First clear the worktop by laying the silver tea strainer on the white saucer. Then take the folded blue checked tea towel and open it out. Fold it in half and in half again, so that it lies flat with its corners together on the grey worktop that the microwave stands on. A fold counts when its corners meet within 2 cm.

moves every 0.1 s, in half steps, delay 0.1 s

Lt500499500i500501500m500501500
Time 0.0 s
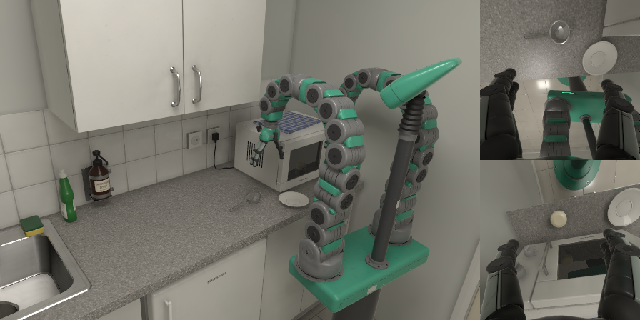C525 R624663653500600500415500448126t500425646i512574647m488574647e657580601 L533663597500600500585500552126t500575645i512426647m488426647e568580547

R503500497t500506500i500494500m500494500 L497502500500504500500t500494500i500506500m500506500
R508502491t500512500i500489500m500489500 L493510501500510500500t500488500i500512500m500512500
R514502483t500511500i500489500m500489500 L487522503500520500500t500488500i500512500m500512500
R523504471t500509499i500490499m500490499 L480532504500532500500t500490500i500511500m500511500
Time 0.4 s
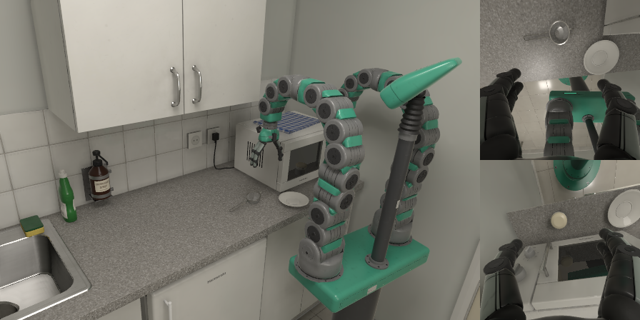C525 R625664651500600500415500448111t500436646i512563647m488563647e658580599 L531666597500600500589500545110t500564646i512437647m488437647e566581547

R531508462t500507500i500489500m500489500 L474544503500544500500t500493500i500511500m500511500
R537510457t500506500i500489500m500489500 L470552504501552502500t500495500i500511500m500511500
R538510455t500506500i500488500m500488500 L467558507501554502500t500495500i500511500m500511500
R541510456t500506500i500489500m500489500 L465558505500556500500t500494500i500511500m500511500
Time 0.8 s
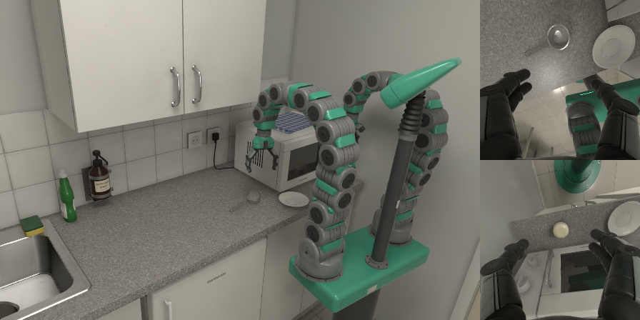C525 R632665643499600501415500448093t500443646i512552647m488552647e664580593 L526675598500600500599500515092t500557646i512448647m488448647e558583547

R544514462t500507500i500489500m500489500 L467556507504556499500t500493500i500511500m500511500
R546518470t500508500i500488500m500488500 L465556505509554498500t500492500i500512500m500512500
R550524479t500509500i500489500m500489500 L467556504510554497500t500491500i500512500m500512500
R554530487t500509500i500495500m500495500e530512483 L467554504512554495500t500491500i500512500m500512500
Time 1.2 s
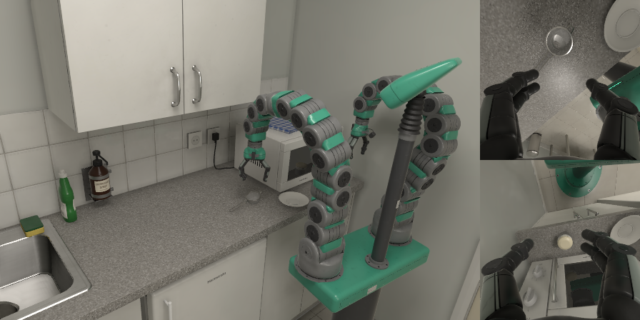C525 R642669636499600500415500448070t500451646i512539647m488539647e672582584 L518687600503600503597498474070t500549646i512462647m488462647e544589547

R555530494t500509500i500496500m500496500 L467554504515552493500t500491500i500505500m500505500
R556532496t500509500 L464554504516552492500t500491500i500505500m500505500
R553532495t500504499i500495499m500495499 L467550504515550493500t500489500
R547526498t500518496i500484497m500484497 L473544504513544494500t500499499
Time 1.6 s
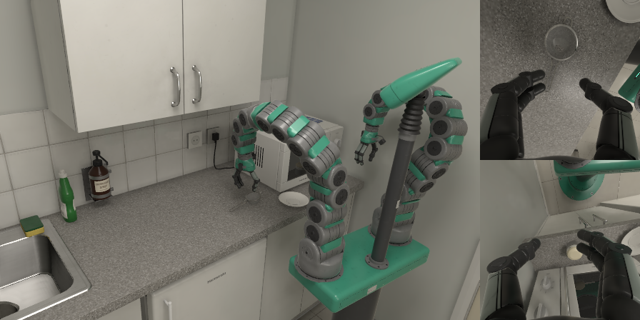C525 R654676634499600500415499448055t500462646i512534647m488534647e680585581 L511699601512599511579497438051t500538646i512470647m488470647e527599542

R534520498t500503500i500500499m500500499 L480534504510532497500t500487497i500511497m500511497
R524514498i500504501m500504501 L486522501506522498500t500496500i500501500m500501500
R513508500 L493512501504512499500t500496500
R504504499 L497506500t500500501
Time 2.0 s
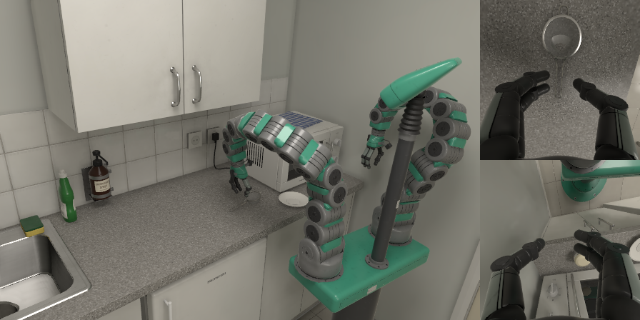C525 R661680634500600500415500448048t500466646i512532647m488532647e685587580 L507706602518597514562500422038t500529645i512474646m488474646e515609539

hold
Li500499500m500499500
hold
L500506500e494508499
L500518500
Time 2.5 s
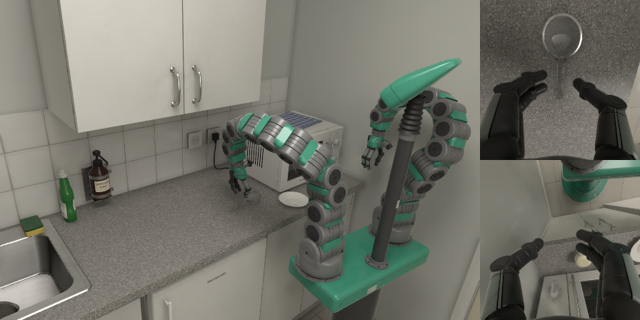C525 R661681634500600500415500448050t500466646i512533647m488533647e685587580 L507706601518597514562500422040t500529645i512472647m488472647e515609539

L503532500
L503544500
L498544501500500500500
L498538501
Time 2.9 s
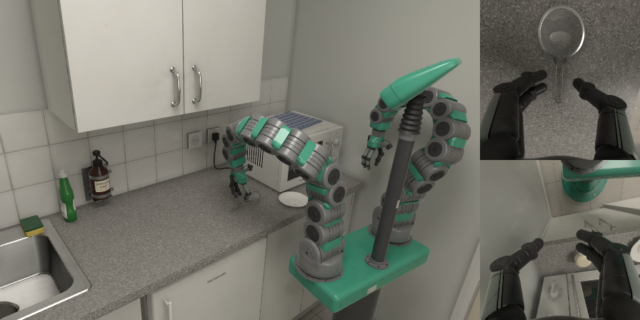C525 R661681634500600500415500448050t500466646i512533647m488533647e685587580 L507713601518597514562500422040t500529645i512472647m488472647e513612540

L500528500
L500518500
L500510500
hold
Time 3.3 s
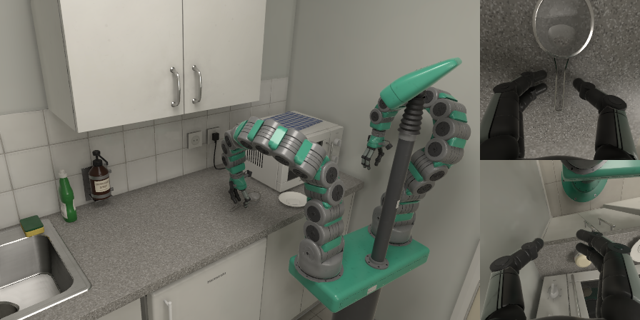C525 R661681634500600500415500448050t500466646i512533647m488533647e685587580 L507719602518597514562500422040t500529645i512472647m488472647e511616542

hold
L500500500i500501500m500501500
Lt500495500i500506500m500506500
hold
Lt500495500i500506500m500506500
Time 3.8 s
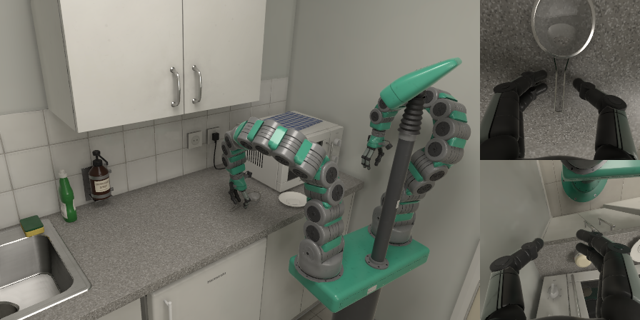C525 R661681634500600500415500448050t500466646i512533647m488533647e685587580 L507720602518597514562500422035t500527645i512475647m488475647e511616542

Lt500495500i500506500m500506500
Lt500495500i500506500m500506500
Lt500495500i500506500m500506500
Lt500495500i500506500m500506500
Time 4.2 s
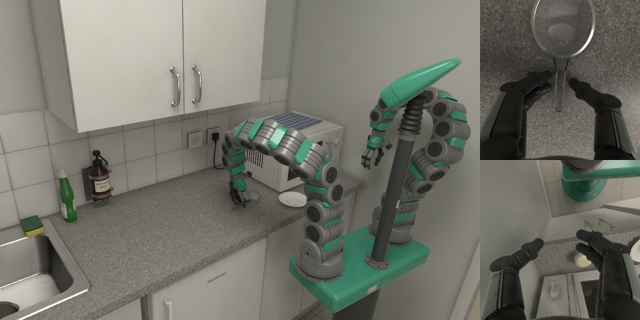C525 R661681634500600500415500448050t500466646i512533647m488533647e685587580 L507720602518597514562500422021t500520645i512482647m488482647e511616542

Lt500495500i500506500m500506500
Lt500498500i500506500m500506500
Lt500498499i500502499m500502499
Lt500494498i500504498m500504498
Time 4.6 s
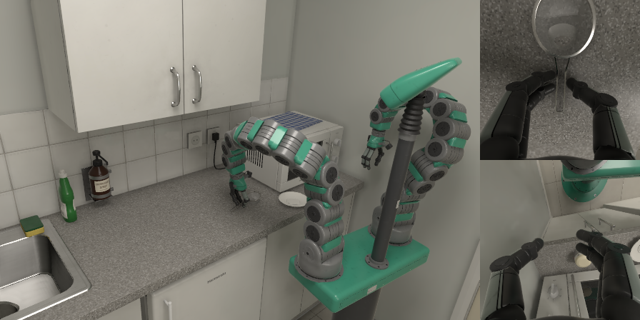C525 R661681634500600500415500448050t500466646i512533647m488533647e685587580 L507720602518597514562500422015t500519646i512486648m488487648e511616542

Lt500492497
Lt500491497i500506498m500505498
Lt500492497
Lm500506498
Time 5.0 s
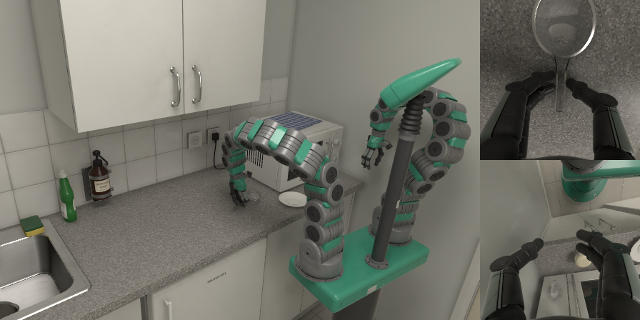C525 R661681634500600500415500448050t500466646i512533647m488533647e685587580 L507720602518597514562500422014t500517645i512486647m488486647e511616542

hold
hold
L500496500
L500492500
L500486500
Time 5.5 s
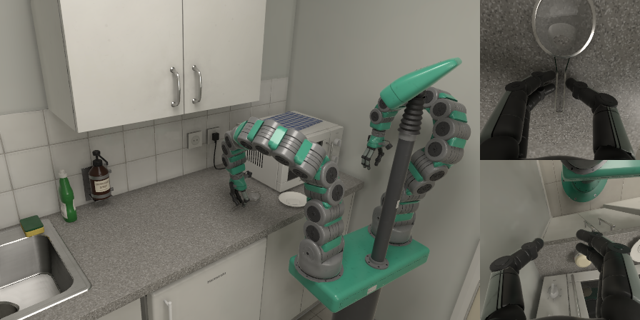C525 R661681634500600500415500448050t500466646i512533647m488533647e685587580 L507719602518597514562500422014t500517645i512486647m488486647e512615542

L500478500
L503472500500498500500
L504468499500496500500
L509468498499492498500
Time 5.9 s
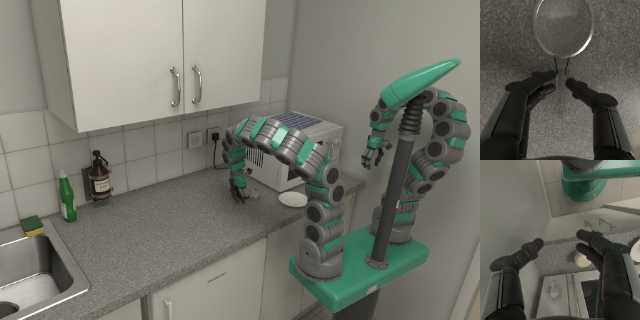C525 R661681634500600500415500448050t500466646i512533647m488533647e685587580 L507715602517597514563500422014t500517645i512486647m488486647e513613541

L513470497499486498500
L517474496500480500500
L522480495500476500500
L526486494500472500500
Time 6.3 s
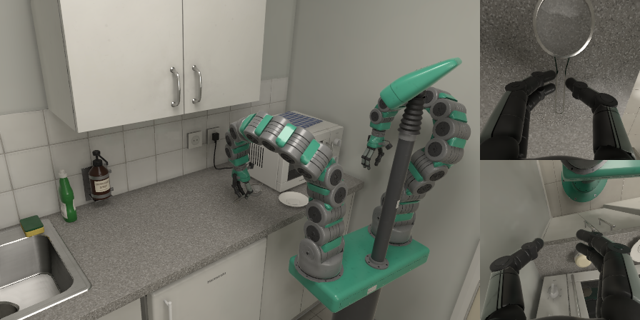C525 R661681634500600500415500448050t500466646i512533647m488533647e685587580 L510708601515597516572500431014t500517645i512486647m488486647e520607538

L530490496500468500500
L533494496502464499500
L533496493500464497500
L533496493500464497500
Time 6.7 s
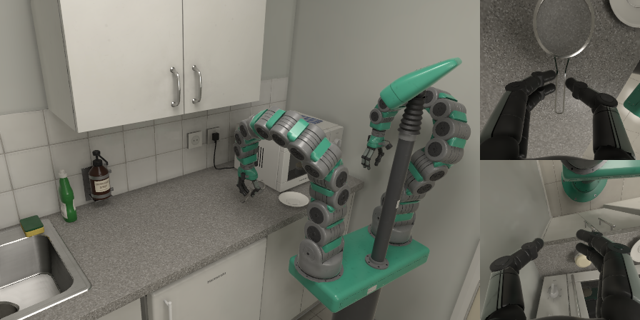C525 R661681634500600500415500448050t500466646i512533647m488533647e685587580 L517706600511597519587500451014t500517645i512486647m488486647e529602537

L532494495500464500500
L533494493500464500500e550484495
L535496492502464499500
L533496493502464499500
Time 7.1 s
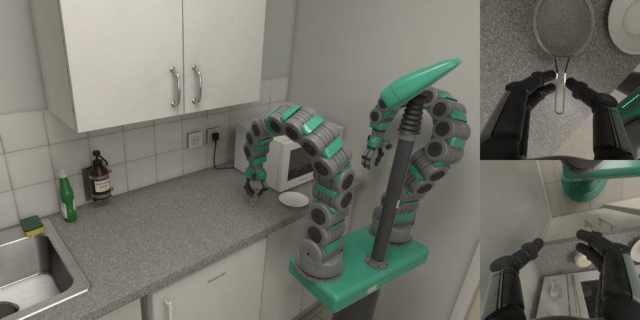C525 R661681634500600500415500448050t500466646i512533647m488533647e685587580 L523705599506598521596500473014t500517645i512486647m488486647e538599537

L532496495499464498500
L535498495499464498500
L535498495500464500500
L535498495502464499500
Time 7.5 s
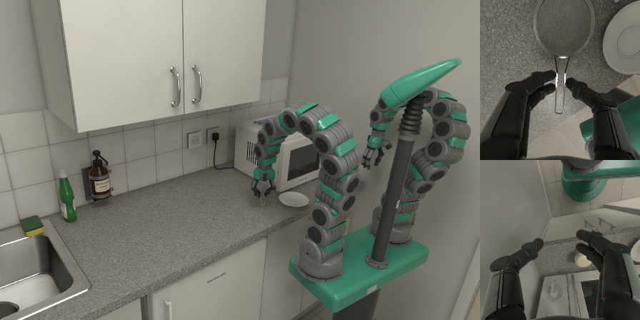C525 R661681634500600500415500448050t500466646i512533647m488533647e685587580 L532705597499598522600500504014t500517645i512486647m488486647e555595539

L532498495502464499500
L533498493500464500500
L533500493500464500500
L533500493499466498500
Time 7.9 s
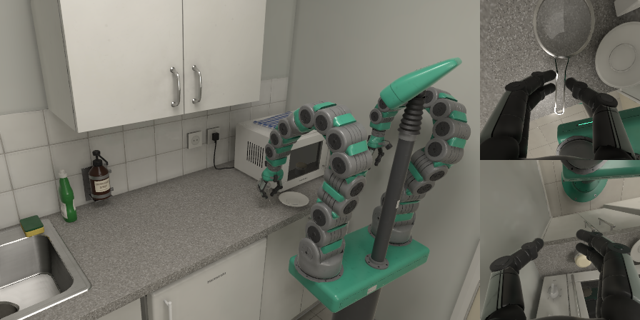C525 R661681634500600500415500448050t500466646i512533647m488533647e685587580 L538704596493597522596500528014t500517645i512486647m488486647e565594539

L532500495499466498500
L533498496500464500500
L536498496500464500500
L538498500502468499500
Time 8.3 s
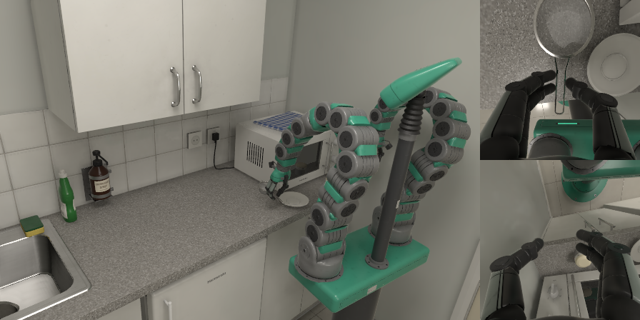C525 R661681634500600500415500448050t500466646i512533647m488533647e685587580 L546704595487597519583501555014t500517645i512486647m488486647e583595542

L541498503502472499500
L548498508499476498500
L553500514499480498500
L558500520500486500500
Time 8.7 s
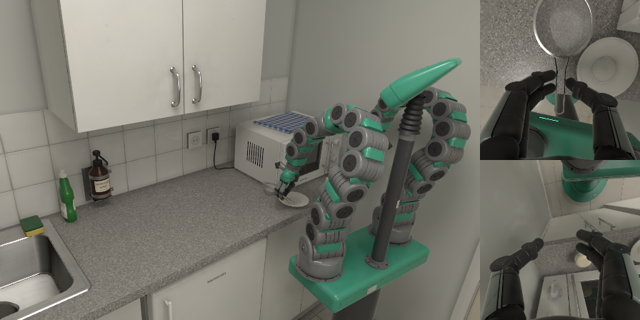C525 R661681634500600500415500448050t500466646i512533647m488533647e685587580 L554704595484597516572500570014t500517645i512486647m488486647e593597542

L564498525500492500500e546508506
L568500527
L567502528
L560510526
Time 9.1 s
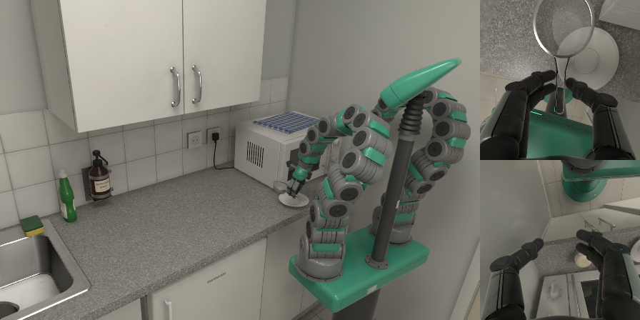C525 R661681634500600500415500448050t500466646i512533647m488533647e685587580 L568704600482597515566501575014t500517645i512486647m488486647e604599544

L549518522
L538522518500500497500
L529526513
L516528507
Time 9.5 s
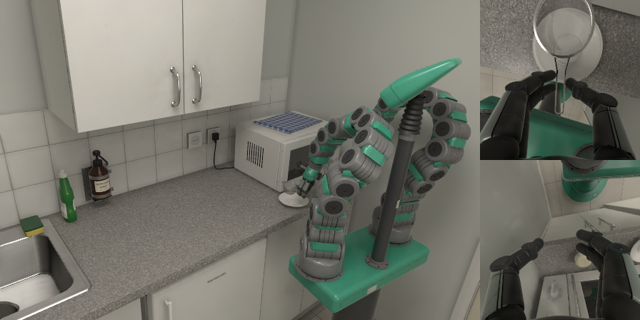C525 R661681634500600500415500448050t500466646i512533647m488533647e685587580 L579707605483597514566501575014t500517645i512486647m488486647e611602547

L508530504
L503528500
L500524500
L500516500
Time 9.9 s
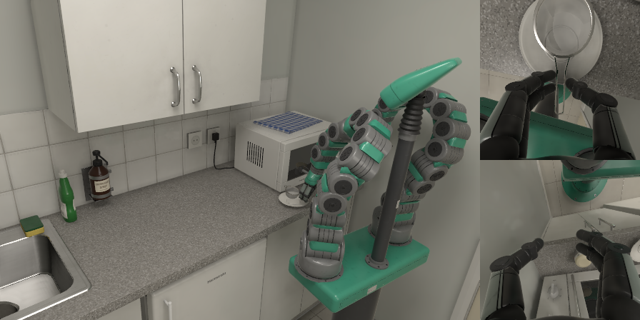C525 R661681634500600500415500448050t500466646i512533647m488533647e685587580 L581713606484598515566500575014t500517645i512486647m488486647e612605551

L500508500
hold
L500500500
hold
hold
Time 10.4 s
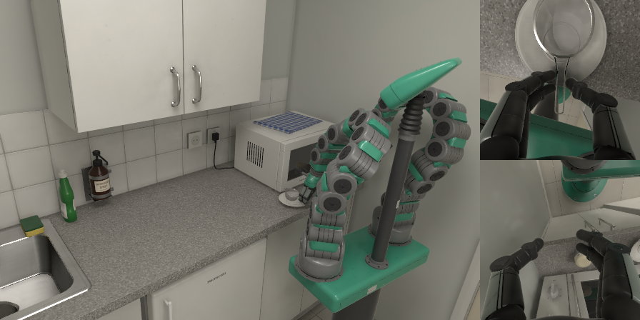C525 R661681634500600500415500448050t500466646i512533647m488533647e685587580 L581716606484598515566500575014t500517645i512486647m488486647e611606552

Lt500495499i500505498m500504499
Lt500499500i500501500m500501500
Lt500501500i500499500m500499500
Lt500501500i500498500m500499500
Lt500502500i500498500m500498500
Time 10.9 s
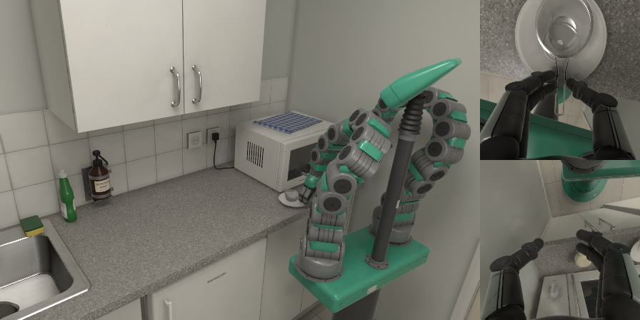C525 R661681634500600500415500448050t500466646i512533647m488533647e685587580 L581716606484598515566500575016t500518646i512485647m488485647e611606552

Lt500502500i500497500m500497500
Lt500506500i500493500m500492500
Lt500507499i500491499m500491499
Lt500505499
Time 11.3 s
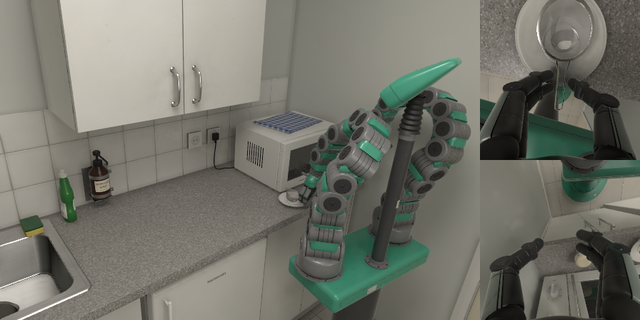C525 R661681634500600500415500448050t500466646i512533647m488533647e685587580 L581716606484598515566500575022t500521646i512482647m488482647e611606552

hold
hold
hold
hold
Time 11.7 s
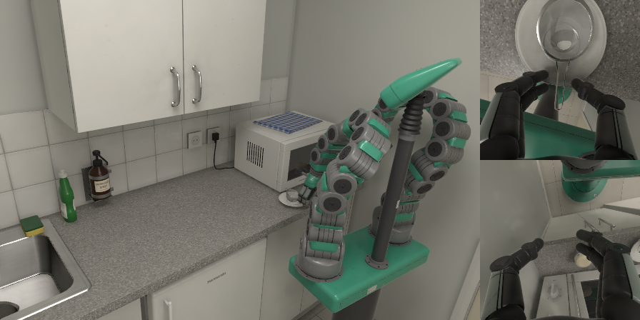C525 R661681634500600500415500448050t500466646i512533647m488533647e685587580 L581716606484598515566500575034t500526645i512475647m488475646e611606552

hold
L502486496t500503500i500497500m500497500
L506470492
L511450491501502502500i500498500
L514432491501508502500
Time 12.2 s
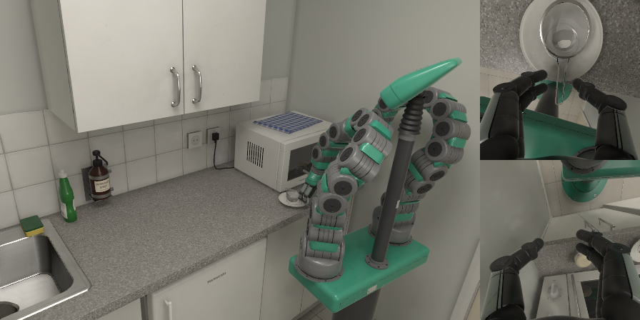C525 R661681634500600500415500448050t500466646i512533647m488533647e685587580 L583709605483597516567499574039t500529645i512472647m488472646e613604547

L515422496503518503500
L516422507504528505500e492468452
L518430519507538505500e480466462
L516440529509548508500e470468470
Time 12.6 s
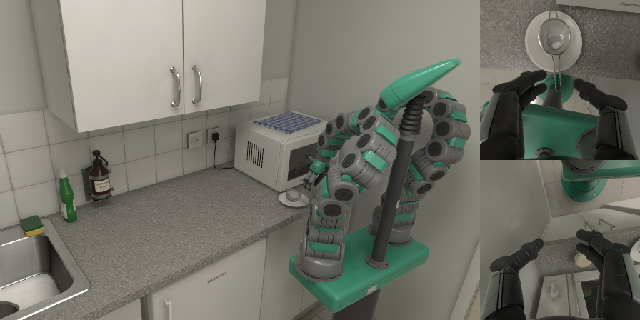C525 R661681634500600500415500448050t500466646i512533647m488533647e685587580 L586695606484596521578500563040t500529645i512472647m488472646e613599538

L515446531512552508500
L517446533512554508500
L516446536512554508500
L515448534512554508500
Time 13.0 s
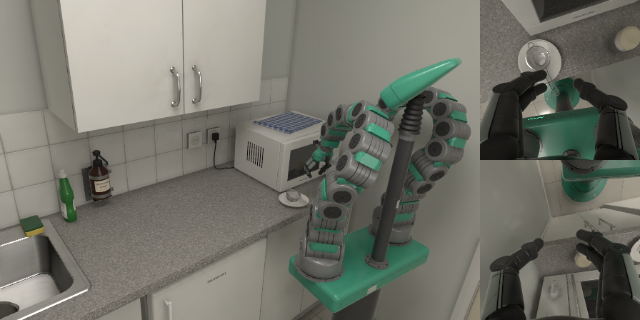C525 R661681634500600500415500448050t500466646i512533647m488533647e685587580 L590681614490593536597502524040t500529645i512472647m488472646e603591531

L515450531511554507500
L514450533511554507500
L515448534512554508500
L516448536514554507500
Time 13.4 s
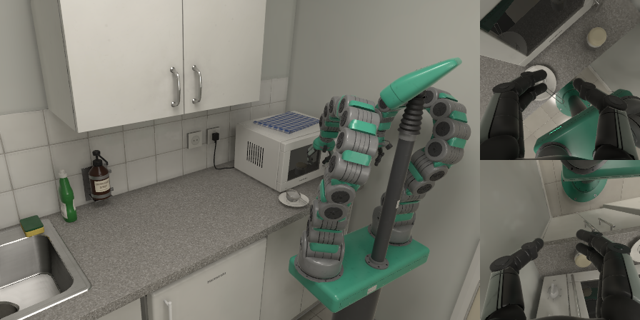C525 R661681634500600500415500448050t500466646i512533647m488533647e685587580 L593669621501589545598507483040t500529645i512472647m488472646e590586530

L515448537514554507500
L515450540512552508500
L515454550512544505500
L516458567513534503500
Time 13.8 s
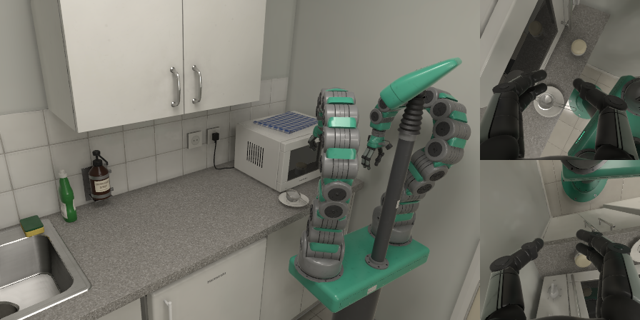C525 R661681634500600500415500448050t500466646i512533647m488533647e685587580 L597658631515586549585515449040t500529645i512472647m488472646e576583536

L517468584510522500500
L517474600509512495500
L518478610511504494500e492508592
L520482618509500492500
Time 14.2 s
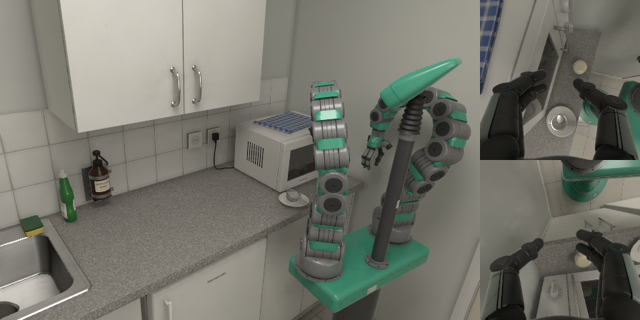C525 R661681634500600500415500448050t500466646i512533647m488533647e685587580 L601651652522582552578517440040t500529645i512472647m488472646e571583554

L521480620509498492500
L521480620511498491500
L521480620511498491500
L521480620511496491500
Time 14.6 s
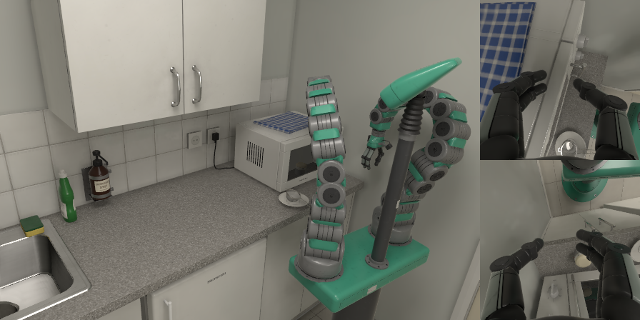C525 R661681634500600500415500448050t500466646i512533647m488533647e685587580 L605647678527578556579515441040t500529645i512472647m488472646e574587577

L519486621511496494500
L517490621511498494500
L513498614
L509506609507498496500
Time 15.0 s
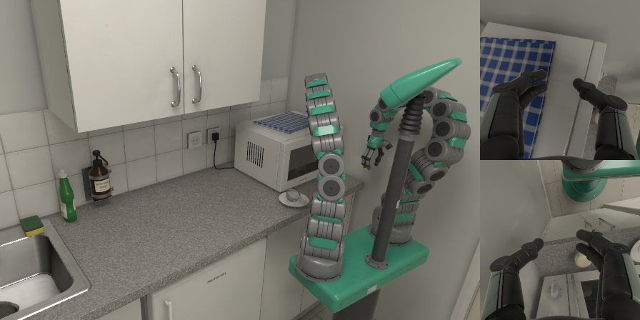C525 R661681634500600500415500448050t500466646i512533647m488533647e685587580 L607645701529575559580514442040t500529645i512472647m488472646e577593594

L507514600
L503516588
L502514571
L505512550
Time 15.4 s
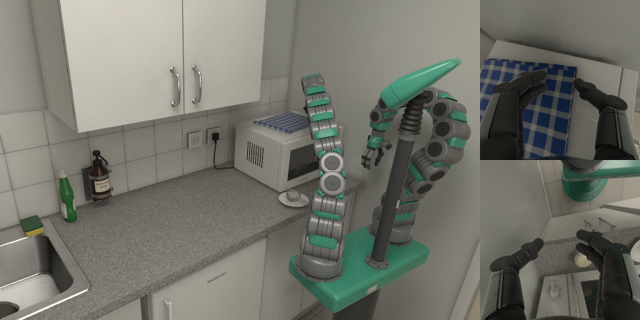C525 R661681634500600500415500448050t500466646i512533647m488533647e685587580 L607647723530574561581515443040t500529645i512472647m488472646e584608618

L506508529
hold
L504504502
hold
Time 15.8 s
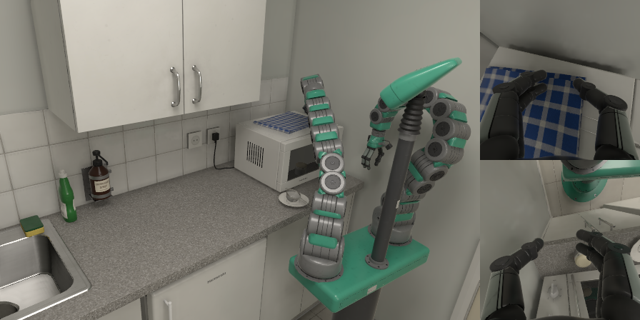C525 R661681634500600500415500448050t500466646i512533647m488533647e685587580 L607648727529573562581515443040t500529645i512472647m488472646e585611622

hold
L500500500
L500502500
L502508496
L502512490
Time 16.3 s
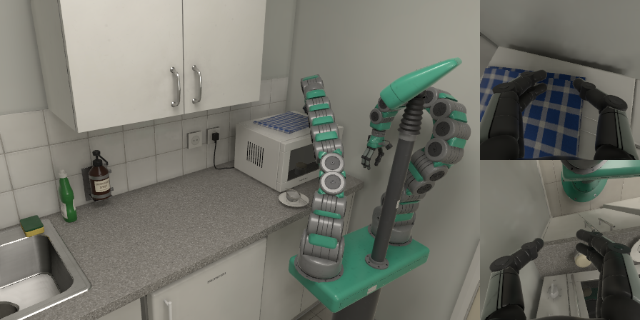C525 R661681634500600500415500448050t500466646i512533647m488533647e685587580 L608648727529573562581515443040t500529645i512472647m488472646e585611622

L501514492
L501516494
L500516497
L500510500
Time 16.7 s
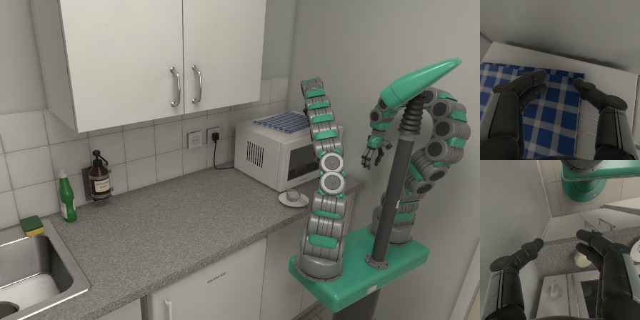C525 R661681634500600500415500448050t500466646i512533647m488533647e685587580 L608652725530573562581515443040t500529645i512472647m488472646e584610619

hold
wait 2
Lt500500501
Lt500496500i500505500m500505500
L500500500501498502500
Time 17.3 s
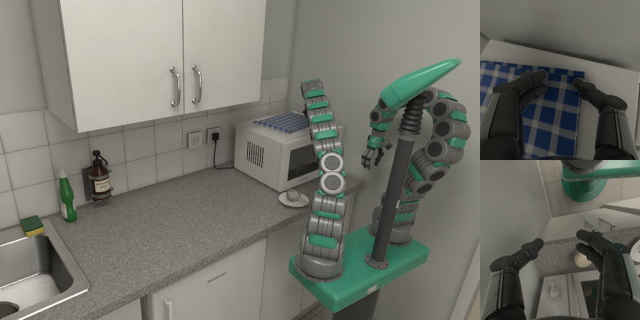C525 R661681634500600500415500448050t500466646i512533647m488533647e685587580 L608653725530573562581515443040t500529645i512472647m488472646e583610619

L502500499503496503500t500495500i500505500
L502500499504496505500t500495500i500505500m500505500
L502502499504496505500t500496500i500505500m500505500
L502502499504494505500t500495500i500505500
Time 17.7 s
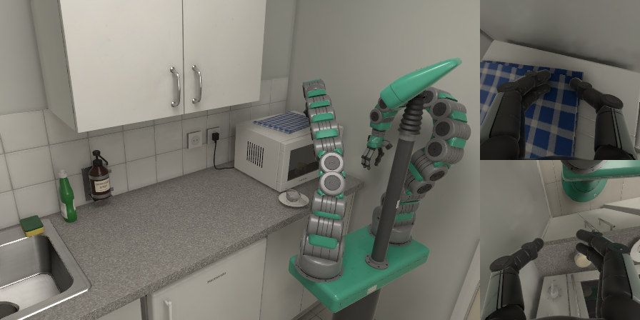C525 R661681634500600500415500448050t500466646i512533647m488533647e685587580 L608653725526572564582518446028t500523645i512478647m488478646e584608617

L500500500505494503500t500495500i500505500m500505500
L500498500504494505500t500501500i500505500m500505500
L500500500503496503500i500505500m500505500
Li500505500m500505500
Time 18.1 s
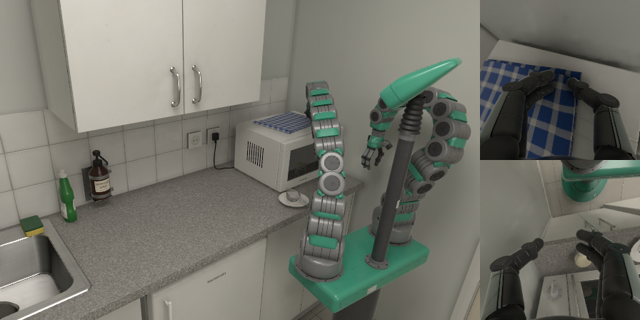C525 R661681634500600500415500448050t500466646i512533647m488533647e685587580 L608653725521571567584522450019t500520645i512485647m488484647e586607615

L502500499i500505500m500505500
Li500505500m500505500
L500500500i500505500m500506500
Li500505500m500506500
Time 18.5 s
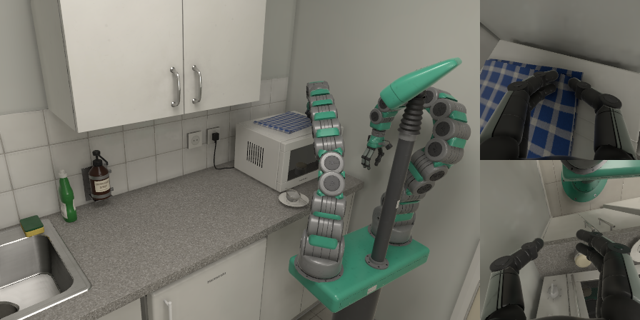C525 R661681634500600500415500448050t500466646i512533647m488533647e685587580 L608653725521571568584523450015t500521645i512490647m488487647e586606615

Li500505500m500507499
Li500505500m500508499
Li500505500m500508499
Li500505500m500508499
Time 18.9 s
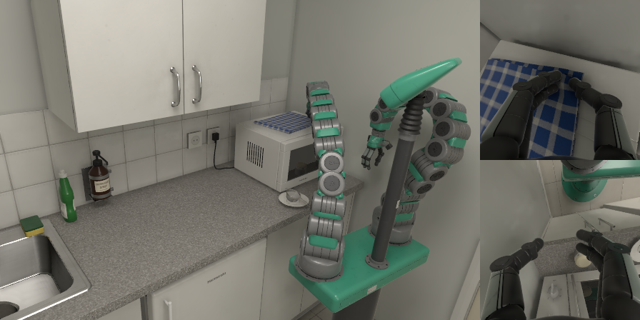C525 R661681634500600500415500448050t500466646i512533647m488533647e685587580 L608653725521571568584523450011t500522645i512496647m488492648e586606615

Li500501499m500504498
Lt500493498i500505497m500508496
Lt500487496i500508495m500511494
Lt500485495i500510495m500513494
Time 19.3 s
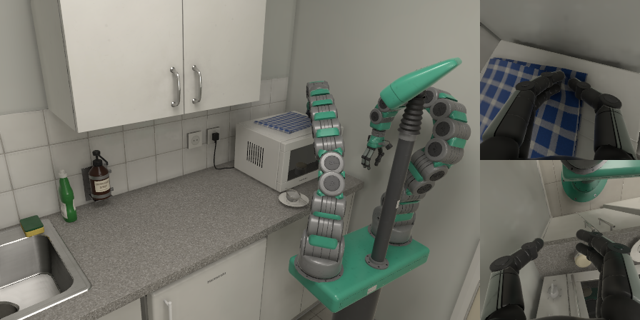C525 R661681634500600500415500448050t500466646i512533647m488533647e685587580 L608653725521571568584523450000t500516644i512501644m488497646e586606615

hold
Li500506498m500509497
L502500499t500493497
L499496496t500492497m500509496
L496488493i500505498m500509496
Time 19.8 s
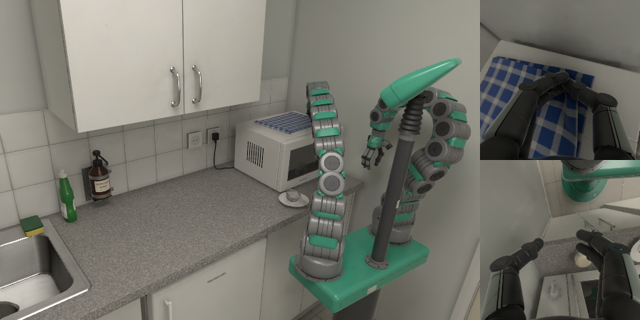C525 R661681634500600500415500448050t500466646i512533647m488533647e685587580 L608652725521571568584523450000t500513643i512505643m488500645e586606614

L493474488m500509496
L490464482t500491497
L485456476i500506497m500510496
L484452474
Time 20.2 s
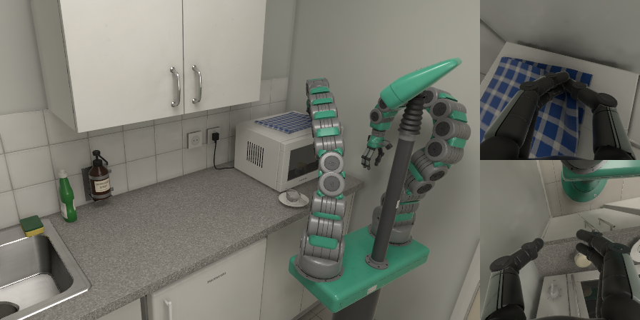C525 R661681634500600500415500448050t500466646i512533647m488533647e685587580 L607647722521570568584523450000t500513643i512505644m488500645e585603612

L485454476t500490496
L489462480m500510495
L493472485
L495482491
